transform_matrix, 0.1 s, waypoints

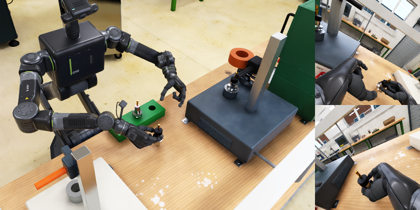R 689 10 76, 18 88 -43, 98 -21 0, 12, tips 15 28 124, 15 66 125, 7 44 64, -10 41 57, -22 41 52. L 628 138 149, 39 -83 -40, -90 -43 2, 47, tips 15 -4 124, 15 -90 126, 6 -43 74, -10 -41 66, -21 -39 60. Camera 1233 -538 962, -52 51 -68, 66 75 6
right matrix: 0.092 0.979 0.184 0.689 0.423 -0.206 0.882 0.010 0.901 -0.003 -0.433 0.076; gripper: 0.012; thumb: 0.015 0.028 0.124; index: 0.015 0.066 0.125; middle: 0.007 0.044 0.064; ring: -0.010 0.041 0.057; little: -0.022 0.041 0.052
left matrix: 0.187 -0.903 0.386 0.628 -0.357 -0.429 -0.830 0.138 0.915 0.018 -0.402 0.149; gripper: 0.047; thumb: 0.015 -0.004 0.124; index: 0.015 -0.090 0.126; middle: 0.006 -0.043 0.074; ring: -0.010 -0.041 0.066; little: -0.021 -0.039 0.060

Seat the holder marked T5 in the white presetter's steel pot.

right matrix: 0.095 0.980 0.176 0.689 0.424 -0.200 0.883 0.010 0.901 -0.009 -0.434 0.082; gripper: 0.000; thumb: 0.020 0.068 0.104; index: 0.023 0.027 0.105; middle: 0.007 0.044 0.063; little: -0.021 0.041 0.052
left matrix: 0.188 -0.901 0.390 0.628 -0.353 -0.432 -0.830 0.139 0.917 0.018 -0.399 0.150; middle: 0.006 -0.043 0.072
